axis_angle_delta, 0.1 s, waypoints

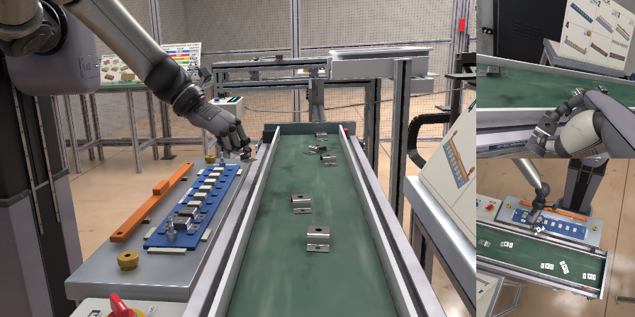R 489 -177 949, 29 35 -89, 78 -63 0, 15, tips 13 20 104, 13 58 105, 6 38 53, -8 36 47. Base. Camera 609 -908 1138, -16 95 -26, 99 15 -5

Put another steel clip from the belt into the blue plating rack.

position: -3.5 -1.3 -1.3; rotation: 0.01 0.00 1.00 14.3; gripper: 0.1; thumb: 0.1 1.0 -0.2; index: 0.2 -1.2 -0.3; middle: 0.0 0.0 0.0; ring: 0.0 0.0 0.0
base: 0.0 0.0 0.0
